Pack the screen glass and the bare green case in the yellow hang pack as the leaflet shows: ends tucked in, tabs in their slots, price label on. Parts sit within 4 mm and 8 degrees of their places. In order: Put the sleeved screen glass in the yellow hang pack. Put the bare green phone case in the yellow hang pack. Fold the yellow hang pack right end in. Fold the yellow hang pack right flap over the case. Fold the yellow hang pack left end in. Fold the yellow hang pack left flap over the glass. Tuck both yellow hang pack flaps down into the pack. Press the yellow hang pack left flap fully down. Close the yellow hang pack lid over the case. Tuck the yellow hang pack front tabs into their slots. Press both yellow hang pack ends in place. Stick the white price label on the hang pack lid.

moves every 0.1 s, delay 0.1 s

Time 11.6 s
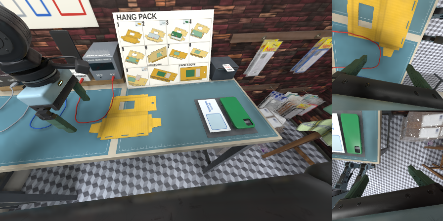C552 R616557301488599500589511544110e646522230 L433568303501600500511500401110e371523256 E494552

R477521510504470508500
R473521512505467508500
R468519513506465507500e498526525
R463517513507462506500e495525529
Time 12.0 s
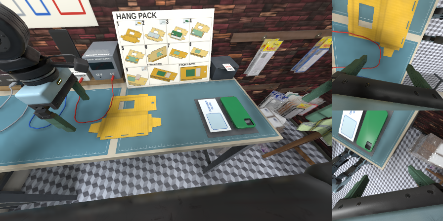C552 R606566306477597498558516580110e647532237 L433568303501600500511500401110e372523257 E494552

R460514514508460506500e492519531 Le501500501
R457511514509459505500e490514533
R455508513510458504500e488511536
R455504511511458502500e486506536 Le501498500
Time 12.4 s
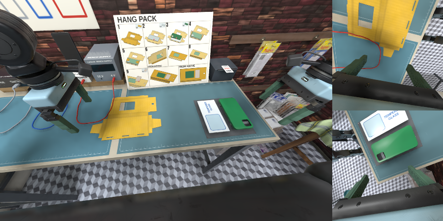C552 R588573312472596493500507600110e643543252 L433570303501600500511500401110e371525257 E494552

R455501509511457501500e483500536
R457499507511458500500e482494535
R460500505510459499500e481491533
R463498503509461497500e480488531
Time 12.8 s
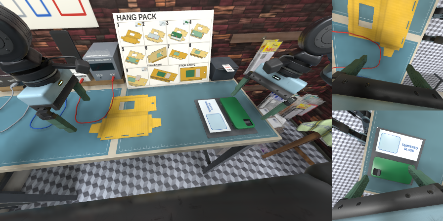C552 R569572315476597491440492579110e636542267 L433568303501600500511500401110e371523256 E494552

R467495502509463496500e480484527
R472497501508465495500e481483524
R476497501507469495500e482482520 Le500500501
R480497500506473495500e483483516
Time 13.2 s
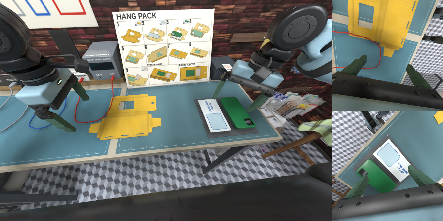C552 R555570316487599493407490534110e627535279 L433568302501600500511500401110e372523256 E494552

R484496500506476495500e485482513
R488500500504479495500e487486511
R491498500503483495500e489487508
R493497500503488496500 Le501501501
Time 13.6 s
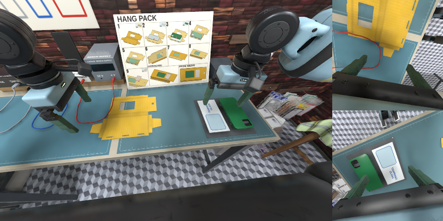C552 R548572317496600498400496499110e620531286 L433570303501600500511500401110e371525257 E494552

R495499500502492498500e494493503
R498500500501496499500 Le501503501
hold
R500499500500500500500
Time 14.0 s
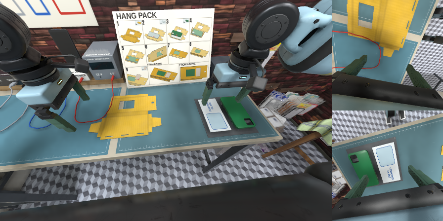C552 R547569316500600501401500489110e618525287 L433568303501600501511501401110e372524257 E494552

hold
hold
R500503501500500500476 L501505499500500500460
R500508501 L502510499500500500460
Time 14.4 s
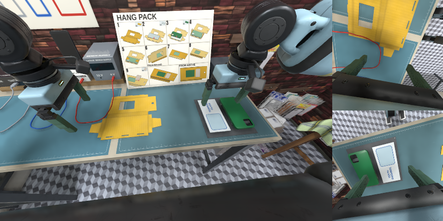C552 R547570316500600500401500489110e618525287 L433569303501600500511500401110e371524257 E494552

R500512503 L502516500500500500460
R500515504 L502519500500500500460
R499516504 L502520499500500500473
R499515504 L502520499
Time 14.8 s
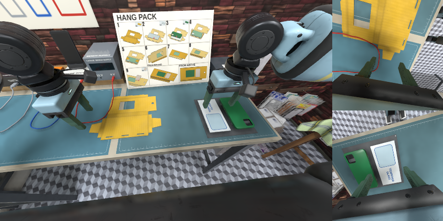C552 R547575317500600500401500489086e618528288 L434575303500600500511500401063e371527257 E494552

R499515504 L502520499
R499516503 L502519500
R500514503 L501517500
R500512502 L501515500e501503501
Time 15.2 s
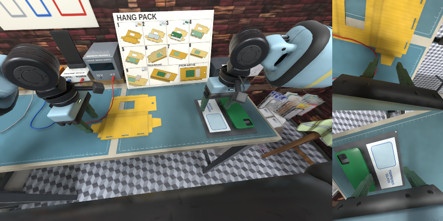C552 R546582319500600500401500489086e617531289 L435585302501600500511500401050e371531258 E494552

R499509502 L501512500
R499507502 L500508500
L500505499
hold
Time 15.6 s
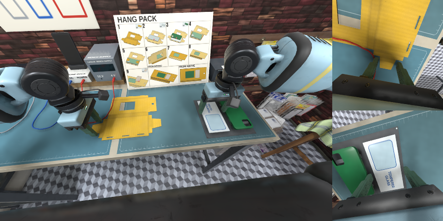C552 R546588320500600500401500489086e617533289 L435591303501600500511500401050e371534259 E494552

hold
hold
L500501501
L500503501
L500504500
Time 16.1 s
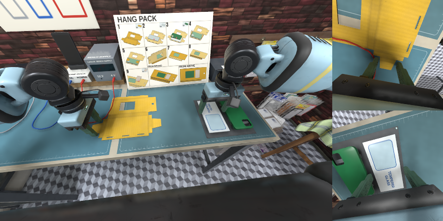C552 R546587320500600500401500489086e617533290 L435591303501600500511500401050e371534259 E494552

L499505500
hold
L499505500
hold
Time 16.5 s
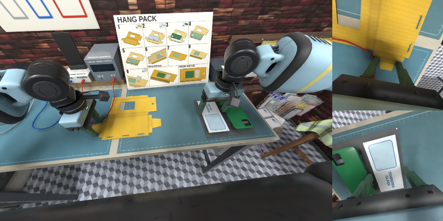C552 R546587321500600500401500489086e617534290 L435592303501600501511501401050e371534259 E494552

hold
L499500500
L499494500
R500500500 L497487499
L495482497
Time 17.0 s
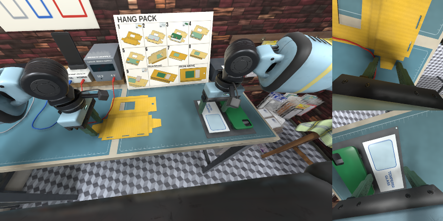C552 R546587320500600500401500489086e617533289 L434591303501600501511501401050e371534258 E494552

L495486497
L496492498
L497496499
hold
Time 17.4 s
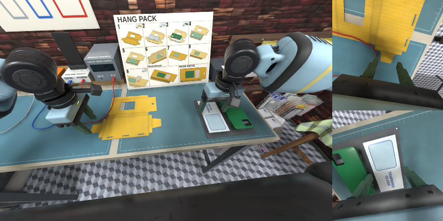C552 R546587320500600500401500489086e617533289 L433585302501600501511500401050e370532257 E494552

L500500500
hold
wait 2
R500502500
R500504500
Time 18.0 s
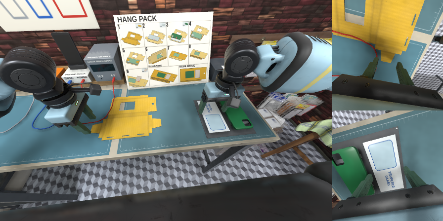C552 R546587320500600500401500489086e617533289 L432585302501600500511500401050e370532256 E494552

R500505501
R500506501
R500505501
R501504501
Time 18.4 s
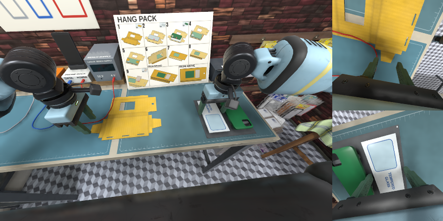C552 R546590321500600500401500489086e617534290 L432585302501600500511500401050e370532256 E494552

hold
R500500500
hold
hold
R500500500500500500497
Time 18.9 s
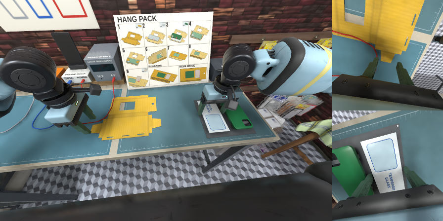C552 R546590321500600500401500489086e617535290 L432585302501600500511500401050e370532256 E494552

hold
R500500500500500500497
hold
R500500500500500500497
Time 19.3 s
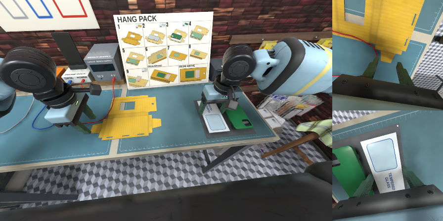C552 R546590321500600500401500489080e617535290 L432585302501600500511500401050e370532256 E494552

hold
R500500500500500500497
hold
R500500500500500500497
R500500500500500500497
R500500500500500500497
R500500500500500500497
R500500500500500500497
R500498500500500500497
R499489500500500500497
R497480500500501500497
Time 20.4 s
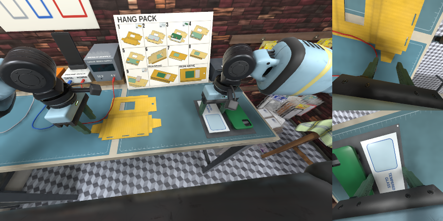C552 R546590321500600500401500489077e617535290 L432585302501600500511500401050e370532256 E494552

R493481499500507500497
R489486498500514500497
R484489497500517500497
R479491495500518500497e485491510
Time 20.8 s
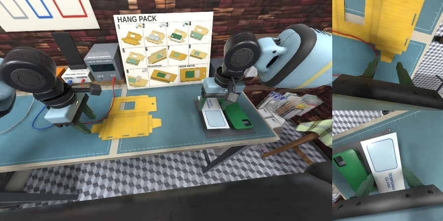C552 R544583321500600500400500496077e615532291 L432585302501600500511500401050e370532256 E494552

R475494494500518500497
R472495493500518500497
R472497493499517500497
R473497494499517500497
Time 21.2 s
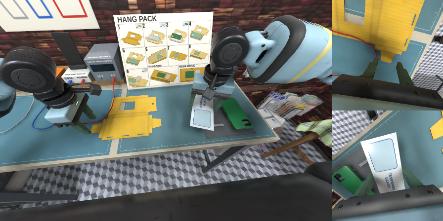C552 R533580318500600500404500526077e607529296 L432585302501600500511500401050e370532256 E494552

R473498494500518500500e477493510
R473499494501518500500
R473501495500518501497
R474502495500518501500
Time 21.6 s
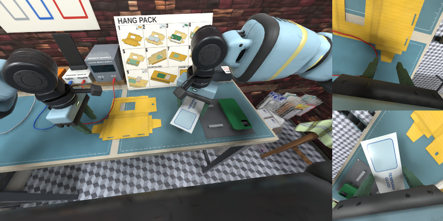C552 R521580316500600500414500551077e597528301 L432586302501600501511500401050e370532257 E494552

R475500496500517500500
R474500496500517500500
R474502496500518500500e475495506
R473502496500518500500
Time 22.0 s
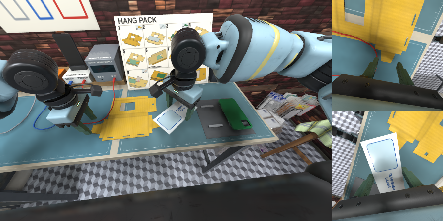C552 R510580313500600500431500572077e586527304 L432586302501600500511500401050e370532257 E494552

R472502495500517501500
R472503495500517500500
R470502495500518500500
R469501495500518500500
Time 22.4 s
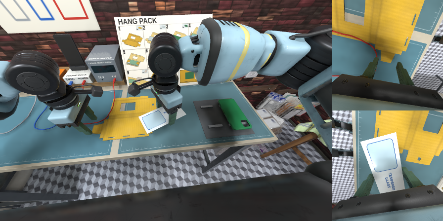C552 R498582312500600500452500588077e574527307 L432587302501600500511500401050e370533257 E494552

R467502494500517501500
R464503494501516501500
R459506494501512500500
R455508494500508500500
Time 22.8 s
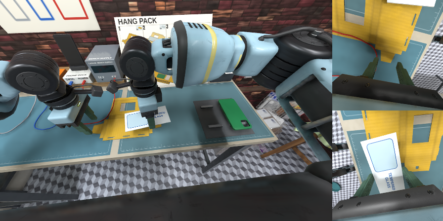C552 R483583309500600500477500597077e560527307 L432587302501600500511500401050e370533257 E494552

R461510494500506500500
R472512495500505501500e472499494
R484514497500503501500 Le500502501
R493512499e493503499
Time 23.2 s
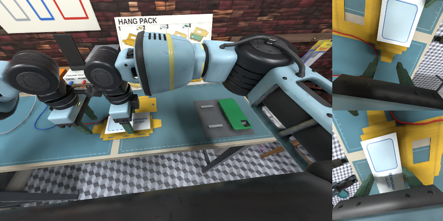C552 R467588307500600500487500599077e544529305 L432587303501600500511500401050e370533257 E494552

R498509500
hold
hold
hold
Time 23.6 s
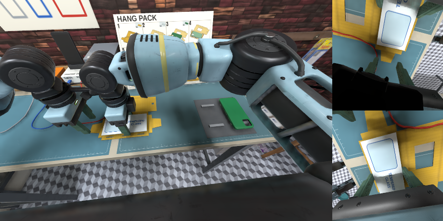C552 R465589306500600500488500599077e542528304 L432584302501600501511500401050e370531256 E494552

R500501500500501500500
R500502500
R500504500
R500505501
R500505501
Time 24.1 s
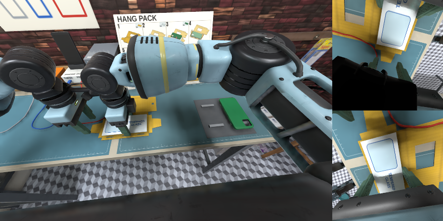C552 R465590306500600500489500599077e542528304 L432584302501600500511500401050e370531256 E494552

R500504501
R500503501500501500500
hold
hold
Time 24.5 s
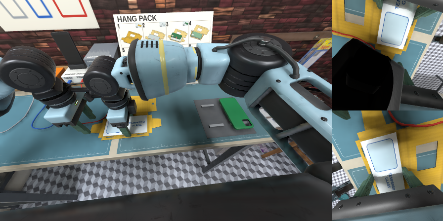C552 R465592306500600500490500599077e542529304 L432584302501600500511500401050e370531256 E494552

R499501501500500500497
R499502501500500500497
R499502500500500500497
R500502500
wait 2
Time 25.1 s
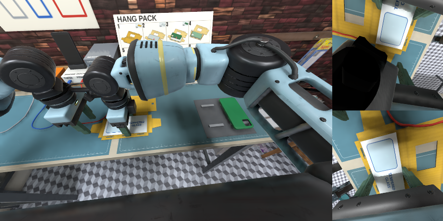C552 R464592307500600500490500600077e541530304 L432584302501600500511500401050e370531256 E494552

hold
hold
R500502500500500500514
R500502500500500500511
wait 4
R501491500
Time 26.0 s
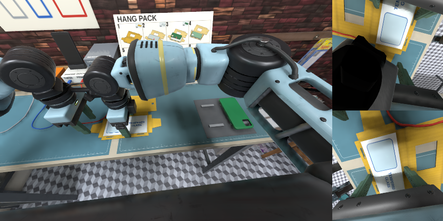C552 R464592307500600500490500600089e541530304 L432584302501600500511500401050e370531256 E494552

R505480500500499500500
R516477502500495500500
R528482504500491500500
R542488506500488500500e541491506
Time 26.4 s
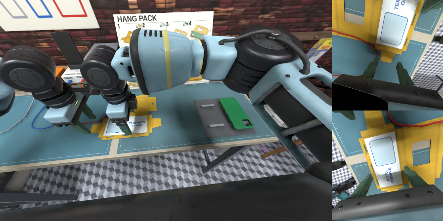C552 R468585307500600500487500599088e545526305 L432584302501600500511500401050e370531256 E494552

R550492507500487500500
R548494507500486500500
R542497506499485499500
R538497506500483499500e536499498
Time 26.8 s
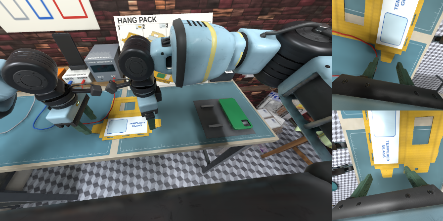C552 R487582310499600500468499595088e564525307 L432586302501600500511500401050e370532256 E494552

R536498506500482500500
R534499506500482500500
R533500505499482499500
R531499505500482499500
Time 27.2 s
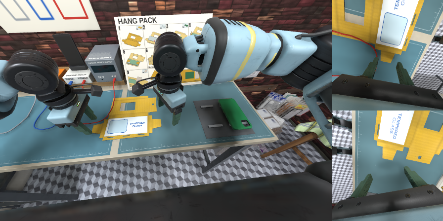C552 R503582313499600500444499583088e580527306 L432586302501600500511500401050e370532257 E494552

R531499505500482500500
R530499505500481500500e528501491
R529500505500481500500
R529500505500482500500
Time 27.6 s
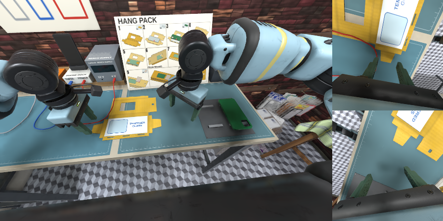C552 R517582315499600500423500564088e593528303 L432586302501600500511500401050e370532256 E494552

R530501505500482499500
R532500506500482499500
R534499506500482500500
R535499506500482500500
